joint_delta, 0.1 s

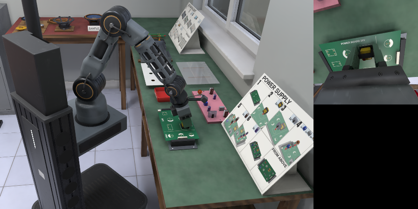R joints 59 17 124 19 21 -36, 300 -356 59, 27 -22 -94, -63 -78 0, 37. Torso joints 402. Base. Camera -571 -924 790, 64 55 -53, 67 -74 5

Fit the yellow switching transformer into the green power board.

R500501500500498500514 B500500500
